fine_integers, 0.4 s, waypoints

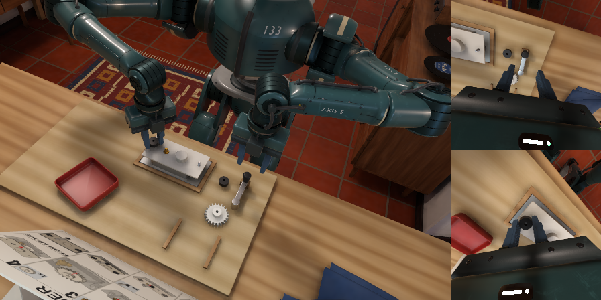R 401 -121 68, 0 0 -100, -79 61 0, 26. L 396 141 132, 0 0 -100, -1 100 0, 45. Base. Camera 875 207 737, -62 -17 -77, -39 91 11
40054,-12065,6807,-13871,28147,4,2565,39638,14058,13213,-125,31384,-15,4466,0,0,0

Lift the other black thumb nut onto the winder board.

40051,-12057,7550,-13834,28165,-1,0,39616,14049,13237,-126,31385,-14,4466,-4,2,0
